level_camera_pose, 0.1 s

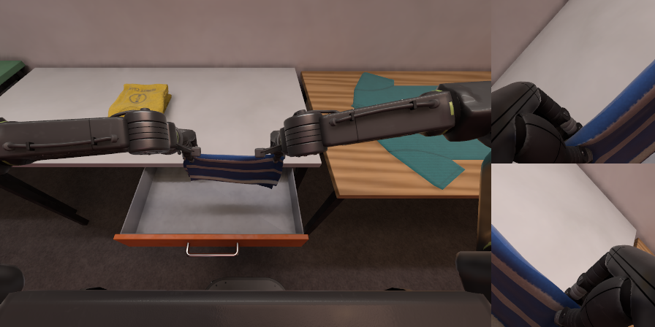R 83 426 325, 0 100 -3, -10 3 99, 0, tips 13 31 105, 18 42 105, 4 41 106, -11 38 102, -23 40 92. L -149 426 328, 0 100 -4, -12 -4 -99, 1, tips 13 -29 105, 19 -42 106, 4 -43 106, -10 -38 102, -23 -40 92. Base. Head 0 54. Camera 1400, 0 81 58, 100 0 0
R521607331500600497490503599000t500500500i500500500m500500500r500500500l500500500 L463606332500600496488496401001t500500500i500500500m500500500r500500500l500500500 B500500500 E500500

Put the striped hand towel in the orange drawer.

R518610325500600494490506599000t502524489i498486494m501493496 L460610325499600494487494401000t502474489i497514494m500507496r500499500
